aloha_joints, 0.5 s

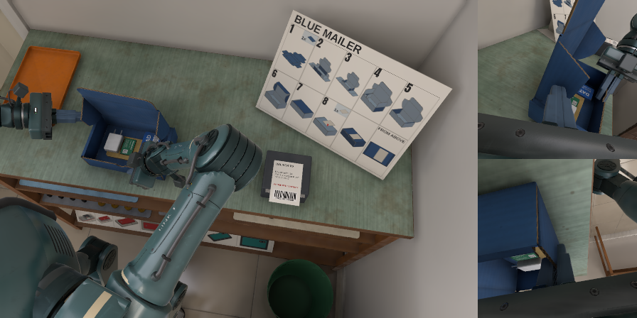R joints 104 9 -146 104 15 9 63, 365 33 42, -10 61 -79, -97 -24 -6, 3. L joints 43 80 -81 121 22 8 -142, 414 192 126, 57 -75 -34, -80 -60 0, 0. Torso joints 414. Base. Camera 146 -380 984, 36 17 -92, 44 -90 1
[0.759, 1.394, -1.411, 2.113, 0.385, 0.147, -2.483, 0.00, 1.820, 0.156, -2.541, 1.818, 0.259, 0.151, 1.094, 0.02, 0.414, 0.000, 0.000, 0.000]

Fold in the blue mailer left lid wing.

[0.763, 1.377, -1.410, 2.114, 0.383, 0.133, -2.479, 0.00, 1.811, 0.154, -2.540, 1.811, 0.260, 0.145, 1.094, 0.00, 0.414, 0.000, 0.000, 0.000]
